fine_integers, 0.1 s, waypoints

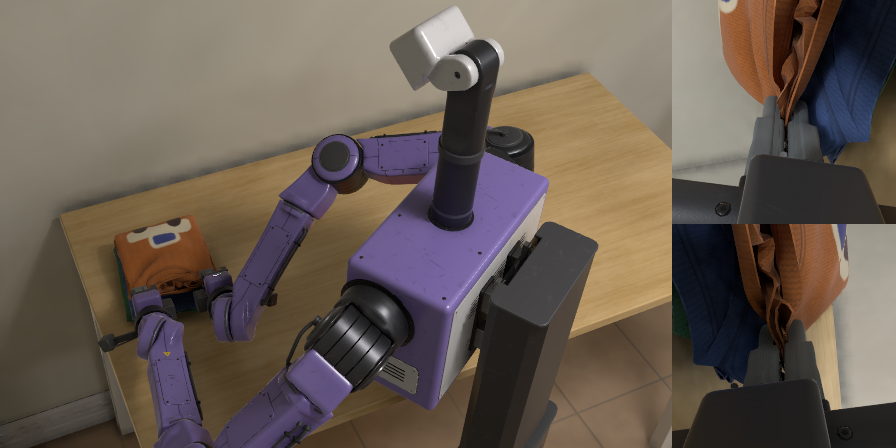R 526 26 62, 75 -52 -41, 34 -24 91, 8. L 603 136 61, 75 -52 -41, -34 24 -91, 7. Base. Camera -351 963 1466, 38 -60 -70, -83 -55 3
52620,2637,6154,18172,9500,6164,759,60288,13596,6124,-10584,20271,-13087,665,0,0,0

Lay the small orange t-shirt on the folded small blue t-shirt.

52214,2956,5933,18160,9534,6122,418,59912,13926,6005,-10644,20287,-13099,405,0,0,2
